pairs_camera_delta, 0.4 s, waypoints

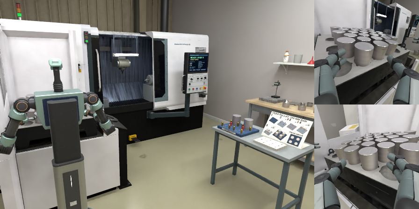R -829 61 2174, -90 -13 41, 43 -23 87, 97, tips 0 -58 146, 12 56 147, -12 56 147. L -1183 110 1968, 6 -25 97, 100 4 -5, 97, tips 0 58 145, 12 -56 146, -12 -57 147. Base. Camera 926, 2 -97 -25

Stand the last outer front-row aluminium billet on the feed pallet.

R: position x=-114 y=+38 z=+68 rotation rx=+7.1 ry=+5.7 rz=+7.3 grip=+11 thumb thumb_x=+0 thumb_y=-5 thumb_z=+0 index index_x=+0 index_y=+6 index_z=+0 middle middle_x=+0 middle_y=+6 middle_z=+0 | L: position x=-5 y=+21 z=+135 rotation rx=+8.9 ry=-9.3 rz=+1.5 grip=+10 thumb thumb_x=+0 thumb_y=+5 thumb_z=+0 index index_x=+0 index_y=-5 index_z=+0 middle middle_x=+0 middle_y=-5 middle_z=+0 | base forward=+0 left=+0 turn_left=+0.0
